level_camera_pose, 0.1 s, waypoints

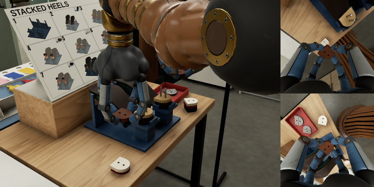R 127 348 892, 0 100 0, -36 0 -93, 44, tips 0 -31 179, 30 0 178, 0 32 179, -32 0 179. L -47 360 628, 0 100 0, 57 0 82, 44, tips 0 31 179, 31 0 179, 0 -32 180, -31 0 179. Camera 529, 0 44 90, 100 1 0
R532587473500600500464500407044t500500500i500500500m500500500r500500500 L488590407500600500557500582044t500500500i500500500m500500500r500500500

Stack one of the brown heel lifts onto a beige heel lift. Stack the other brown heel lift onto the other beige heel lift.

R523587466499600500446500416030t500509496i490501496m500485494r514500494 L488589407500600500558500582030t500490496i486500494m501516493r513500495
